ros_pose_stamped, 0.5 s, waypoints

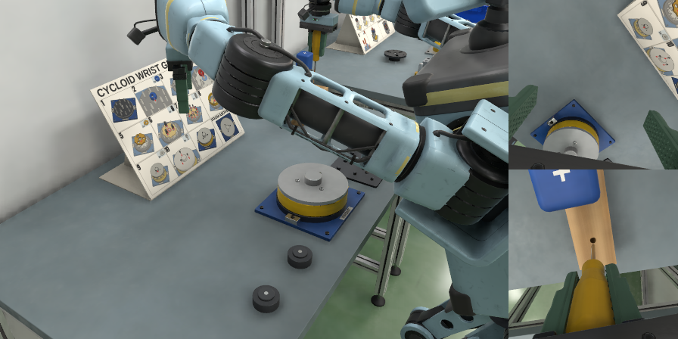R 635 -472 205, 1 0 -100, 100 6 1, 27. L 618 188 300, 0 0 -100, 60 -80 0, 110. Base. Camera 12 855 688, 46 -70 -54, -84 -54 0
right_pose: {position: {x: 0.6350, y: -0.4715, z: 0.2053}, orientation: {x: 0.684, y: 0.730, z: 0.005, w: 0.002}}
right_gripper: {position: 0.0268}
left_pose: {position: {x: 0.6185, y: 0.1884, z: 0.2999}, orientation: {x: 0.949, y: 0.315, z: -0.001, w: 0.002}}
left_gripper: {position: 0.1095}
base: {forward: 0.0000, left: 0.0000, turn_left: 0.000}

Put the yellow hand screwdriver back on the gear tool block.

right_pose: {position: {x: 0.6355, y: -0.4701, z: 0.1933}, orientation: {x: 0.684, y: 0.730, z: 0.005, w: 0.002}}
right_gripper: {position: 0.0003}
left_pose: {position: {x: 0.6183, y: 0.1885, z: 0.2999}, orientation: {x: 0.949, y: 0.315, z: -0.001, w: 0.002}}
base: {forward: -0.0002, left: -0.0001, turn_left: 0.000}
